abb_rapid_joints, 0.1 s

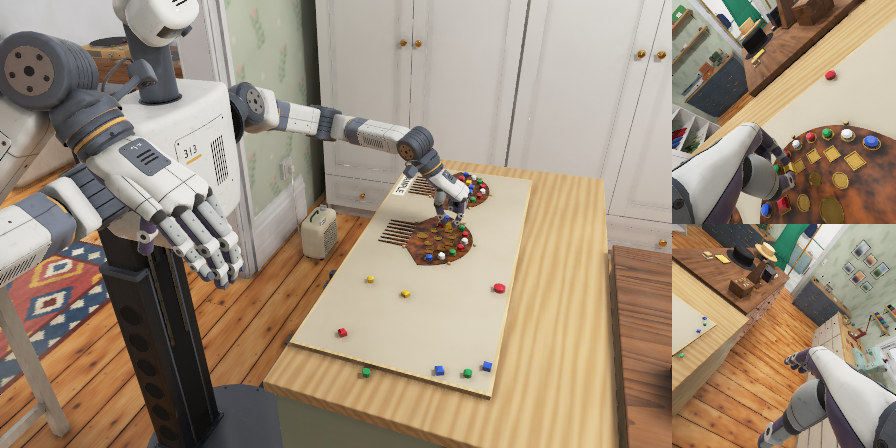R joints 121 83 -70 113 -85 103 -149, 400 -400 442, 0 0 -100, 100 0 0, 96, tips 15 -12 123, 21 106 124, 4 106 125, -13 107 122, -28 104 102. L joints 23 64 -26 104 51 -60 26, 550 396 59, 0 0 -100, -100 2 0, 3, tips 15 -33 124, 16 -58 125, 7 -45 63, -10 -42 56, -22 -42 51. Torso joints 723. Base. Camera 738 -768 759, -34 78 -52, 92 38 -4
T_ROB_R: MoveAbsJ [120.7,82.7,-69.7,113.5,-85.0,103.2,-148.6], vmax, fine, tool0;
T_ROB_R: g_MoveTo 96.0;
T_ROB_R: Set_thumb [15.0,-12.0,123.1];
T_ROB_R: Set_index [21.1,105.6,124.2];
T_ROB_R: Set_middle [3.9,106.3,125.3];
T_ROB_R: Set_ring [-12.5,106.7,121.6];
T_ROB_R: Set_little [-28.1,104.4,102.2];
T_ROB_L: MoveAbsJ [22.5,64.2,-26.1,104.2,51.1,-60.4,26.3], vmax, fine, tool0;
T_ROB_L: g_MoveTo 3.3;
T_ROB_L: Set_thumb [14.8,-33.3,124.1];
T_ROB_L: Set_index [15.8,-58.0,125.4];
T_ROB_L: Set_middle [6.6,-45.2,62.9];
T_ROB_L: Set_ring [-10.3,-42.3,55.9];
T_ROB_L: Set_little [-22.1,-42.0,50.5];
Set_torso [723.2];
Set_base [0.0,0.0,0.0];

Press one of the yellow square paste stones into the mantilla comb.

T_ROB_L: MoveAbsJ [19.8,66.3,-25.1,102.3,53.0,-56.7,24.6], vmax, fine, tool0;
T_ROB_L: g_MoveTo 0.0;
T_ROB_L: Set_thumb [16.2,-46.9,120.0];
T_ROB_L: Set_index [17.9,-45.0,121.1];
T_ROB_L: Set_middle [6.5,-45.2,62.8];
T_ROB_L: Set_ring [-10.6,-42.5,55.8];
T_ROB_L: Set_little [-21.5,-41.6,50.8];
Set_base [0.0,-0.1,0.0];
